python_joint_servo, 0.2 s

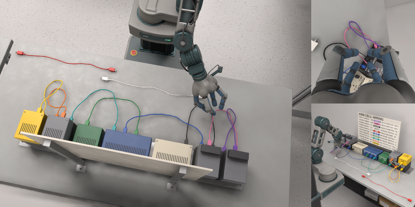R joints -85 85 18 126 -32 2 8, 504 342 124, 47 53 -70, 86 -10 50, 39, tips 0 -29 158, 29 0 157, 0 29 158, -30 0 158. Torso joints 580. Base. Camera 927 152 1248, -33 -5 -94, -17 98 1
arm.servo_j([-1.489, 1.491, 0.317, 2.196, -0.557, 0.032, 0.137])
arm.gripper.move(0.039)
arm.move_thumb(0.000, -0.029, 0.158)
arm.move_index(0.029, 0.000, 0.157)
arm.move_middle(0.000, 0.029, 0.158)
arm.move_ring(-0.030, 0.000, 0.158)
torso.move(0.580)
base.move(0.000, 0.000, 0.000)

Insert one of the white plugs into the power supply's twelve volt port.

arm.servo_j([-1.391, 1.597, 0.339, 2.252, -0.743, 0.167, -0.154])
arm.move_ring(-0.029, 0.000, 0.158)
